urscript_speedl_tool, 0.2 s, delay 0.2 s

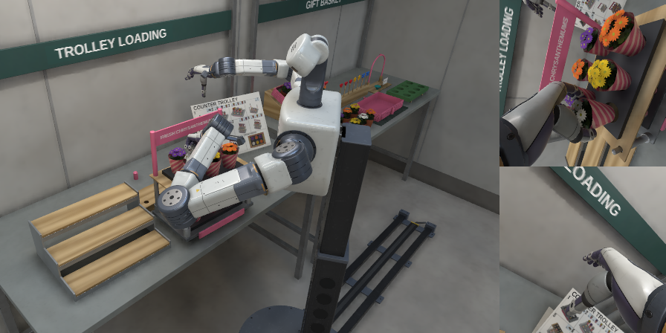R -204 706 1785, -32 90 28, -68 -43 60, 96, tips 15 -12 123, 21 106 124, 4 106 125, -13 107 122, -28 104 102. L -159 801 1293, -41 91 -12, 28 0 -96, 63, tips 16 -7 125, 24 -84 126, 7 -85 126, -10 -43 56, -22 -42 51. Base. Camera 1132, 3 53 85, 100 -6 0

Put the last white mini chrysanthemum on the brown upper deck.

speedl(in_tool([0.000, 0.000, 0.000, 0.00, 0.00, 0.00]), a=5) # right
rq_move(0) # right
set_thumb([0.000, 0.000, 0.000]) # right
set_index([0.000, 0.000, 0.000]) # right
set_middle([0.000, 0.000, 0.000]) # right
set_ring([0.000, 0.000, 0.000]) # right
set_little([0.000, 0.000, 0.000]) # right
speedl(in_tool([0.012, -0.006, 0.012, 0.00, 0.00, 0.00]), a=5) # left
rq_move(129) # left
set_thumb([0.000, 0.000, 0.000]) # left
set_index([0.000, 0.000, 0.000]) # left
set_middle([0.000, 0.000, 0.000]) # left
set_ring([0.000, 0.000, 0.000]) # left
set_little([0.000, 0.000, 0.000]) # left
set_base([0.000, 0.000, 0.00])
